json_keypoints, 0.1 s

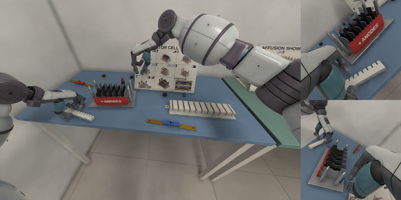R 728 282 176, -6 11 -99, -16 98 11, 0, tips 21 45 153, 25 72 155, 9 54 93. L 448 531 24, 0 0 -100, -100 -4 0, 22, tips 24 -29 133, 25 -87 135, 8 -55 93. Camera 256 31 418, 71 28 -65, 37 -93 0
{"right": {"points": [735.7, 269.5, 295.1, 730.1, 272.4, 174.9, 726.8, 292.0, 177.2], "thumb": [21.3, 44.6, 152.7], "index": [24.5, 72.4, 155.0], "middle": [8.8, 54.0, 92.8]}, "left": {"points": [447.3, 531.1, 143.5, 426.6, 530.5, 23.5, 468.5, 532.0, 23.6], "thumb": [24.0, -28.8, 133.4], "index": [25.1, -87.4, 134.9], "middle": [8.1, -54.7, 93.1]}}

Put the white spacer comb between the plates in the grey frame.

{"right": {"points": [735.8, 269.5, 295.0, 730.2, 272.4, 174.8, 727.0, 292.0, 177.0], "thumb": [20.7, 45.1, 152.8], "index": [24.6, 72.5, 155.0], "middle": [8.8, 54.1, 92.3]}, "left": {"points": [448.6, 532.6, 131.5, 428.1, 532.2, 11.4, 470.1, 533.7, 11.6], "thumb": [24.0, -28.6, 133.4], "index": [25.1, -87.6, 135.0], "middle": [8.1, -54.7, 93.2]}}
